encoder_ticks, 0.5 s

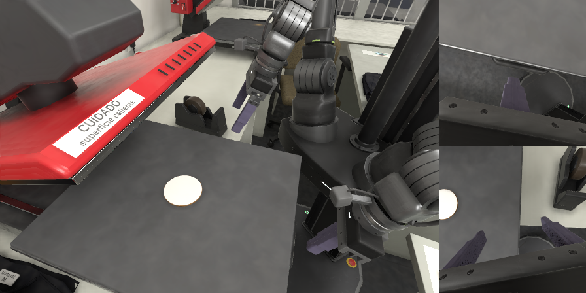R joints -17 -14 15 137 -37 62 78, 363 -163 223, 32 -19 -93, -51 -86 0, 110. L joints -47 -17 -49 143 -29 37 -28, 372 197 119, 24 -24 -94, -71 -70 0, 0. Torso joints 583. Camera 668 317 599, -35 -67 -66, -90 44 3
1858,1887,2223,3603,1623,2751,2937,110,1510,1859,1491,3674,1715,2474,1730,0,583

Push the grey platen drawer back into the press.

1859,1888,2222,3603,1622,2750,2937,110,1445,1967,1461,3632,1810,2421,1701,1,583
